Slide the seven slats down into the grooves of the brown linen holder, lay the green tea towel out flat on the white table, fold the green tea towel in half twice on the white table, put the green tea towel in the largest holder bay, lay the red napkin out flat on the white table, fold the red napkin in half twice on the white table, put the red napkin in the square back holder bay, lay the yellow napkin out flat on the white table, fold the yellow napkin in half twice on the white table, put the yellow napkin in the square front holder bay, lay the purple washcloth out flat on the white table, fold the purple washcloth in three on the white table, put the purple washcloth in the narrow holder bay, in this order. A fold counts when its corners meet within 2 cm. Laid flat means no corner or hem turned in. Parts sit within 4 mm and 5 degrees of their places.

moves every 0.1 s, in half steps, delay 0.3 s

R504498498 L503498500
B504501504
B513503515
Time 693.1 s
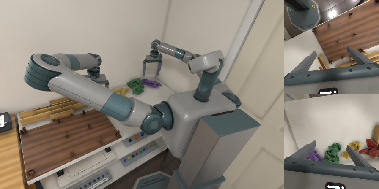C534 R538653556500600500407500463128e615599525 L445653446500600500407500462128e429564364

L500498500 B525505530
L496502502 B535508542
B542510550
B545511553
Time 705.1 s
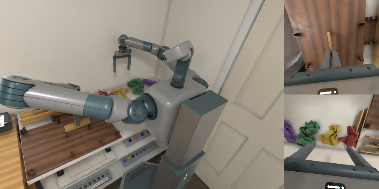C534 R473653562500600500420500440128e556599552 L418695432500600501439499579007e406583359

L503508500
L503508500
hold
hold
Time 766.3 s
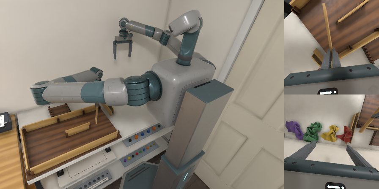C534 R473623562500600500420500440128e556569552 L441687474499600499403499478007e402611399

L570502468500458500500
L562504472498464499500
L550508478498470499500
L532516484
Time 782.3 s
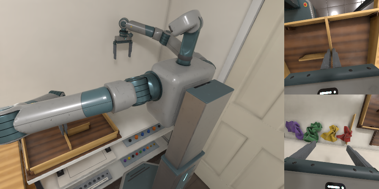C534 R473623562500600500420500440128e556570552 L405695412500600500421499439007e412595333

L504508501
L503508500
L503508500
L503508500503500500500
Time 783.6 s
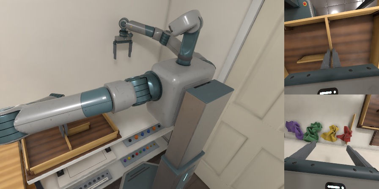C534 R473623562500600500420500440128e556570552 L405699412500600500420500439007e411596334

hold
L503504502
L502512501
L503520500
L503522500
L503520500
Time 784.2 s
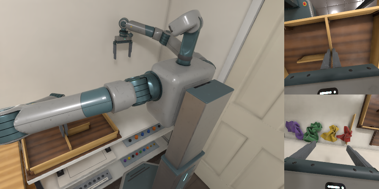C534 R473623562500600500420500440128e556570552 L405699412500600500420500439007e411596334

L503518500
L503514500
L503510500
L504508501
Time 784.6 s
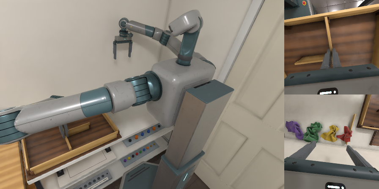C534 R473623562500600500420500440128e556570552 L405703412500600500420500439007e411598335

L504506501
L503504500
hold
hold
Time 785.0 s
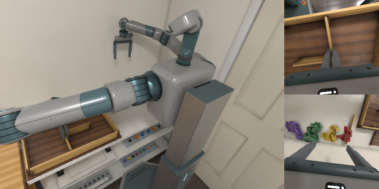C534 R473623562500600500420500440128e556570552 L405705412500600500420500439007e411599336

L503500500502500501508
L504500501500500500514
L503498502500500500507
L502492501
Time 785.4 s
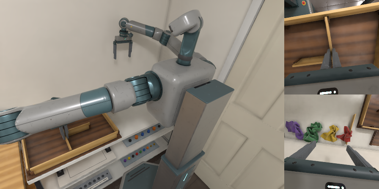C534 R473623562500600500420500440128e556570552 L405706412500600500420500439007e410599336

L502484501502500501503
L503476500
L503462500
L502450501500500500500
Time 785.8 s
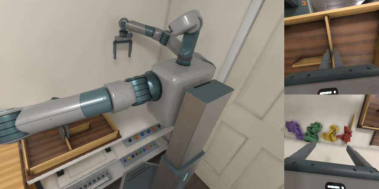C534 R473623562500600500420500440128e556570552 L405706412500600500420500440014e410599336

L502448501
L503452500
L503468500
hold
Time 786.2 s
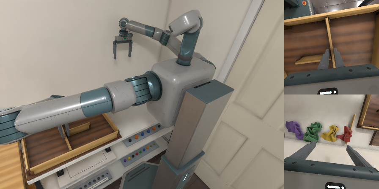C534 R473623562500600500420500440128e556569552 L405701413500600500420500440020e411597335

hold
hold
hold
R502504497500504500500 L510498510
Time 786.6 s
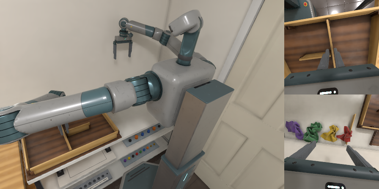C534 R473623562500600500420500440128e556570552 L405695413500600500420500440020e412595333

R499510494499510502494 L519496525e487508527
R494520488497520500500 L532496550
R489530484494530501491 L543494573
R487536480494536501500 L550496589
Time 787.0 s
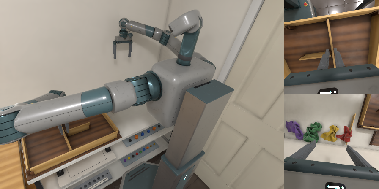C534 R473623562500600500419500441128e556570552 L406695413500600500420500440020e411595333

R486542479494540501496 L554496597500502500500
R485542476494540501500 L559496601
R485542476493542502495 L562496603500502500500
R485542476493542502500 L564496604
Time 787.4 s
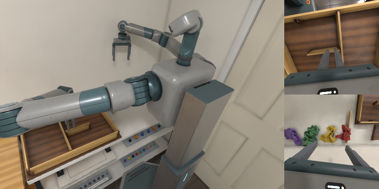C534 R471628559500600498411499455114e555572552 L412694426500600500420500440020e408599342

R485542476493542502495 L562496603500502500500
R483542477494540501500 L561498605
R481540478494540501496 L559498603500502500504
R481542478494540501500 L559498603e501530624
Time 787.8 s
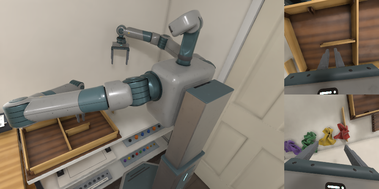C534 R468636556498600494402497479103e554577552 L422694443500600500420500440020e403607360

R483542479493542502495 L559496603500502500497
R484542478495542504500 L560494606
R485542476495542504496 L561496605
R484540478494542501500 L561494605
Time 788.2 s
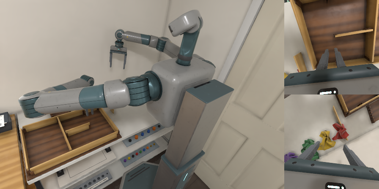C534 R464643552497600491400497502094e552582551 L431694461500600499419500441024e402613379

R484542478494542501495 L561494602502502501500
R484542478493540502500 L561494602
R484542478493540502496 L559496601e535510615
R484542478493540502500 L556500595500502500500
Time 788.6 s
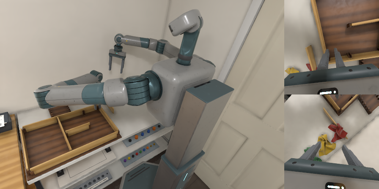C534 R461650549494599490403496524091e551586551 L439694476500600499419500442021e404617400

R484542478494542501495 L553504588
R481540478494542501500 L543512573
R483542477494542501496 L535518557
R481542478493540502500 L522518537
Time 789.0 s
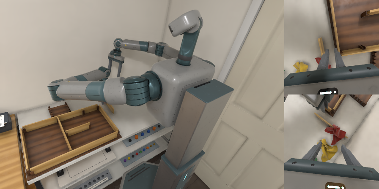C534 R458658545490599488413497549076e550591550 L450694495500600499418500443021e409620419

R481542478495538504500 L515516524
R483544482496534502500
R485544483496528502500 L506504505
R488546486497518500500
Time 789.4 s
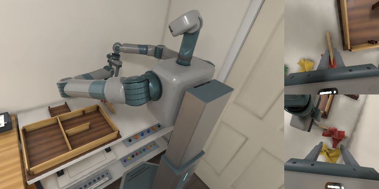C534 R454666541487598487428499569073e549596549 L455697505500600499418499443021e415622430

R491550488499510502503
R493552490
R493552492500500500495
R493550492
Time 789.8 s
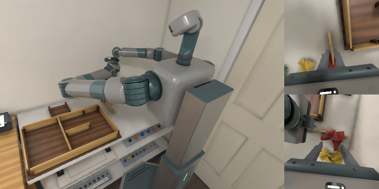C534 R451674538484598487439501579073e548601548 L456698506500600499418500443021e416623431

R495546494
R496538492502500501500
R496526495
R500512497
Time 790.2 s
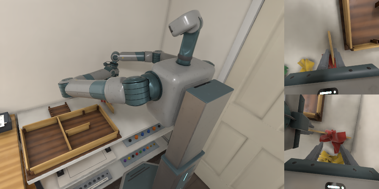C534 R450683537484598487439501579070e546606546 L456698506500600499418500443021e416623431

hold
hold
hold
hold
